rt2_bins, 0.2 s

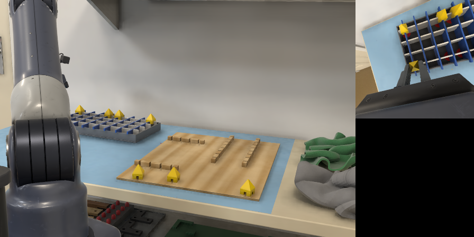R 611 354 874, 42 -3 -91, -7 -100 0, 23. Base. Camera -534 -448 1171, 92 31 -23, 33 -94 2

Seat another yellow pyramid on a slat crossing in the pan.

0 128 132 122 128 128 128 224 128 128 128
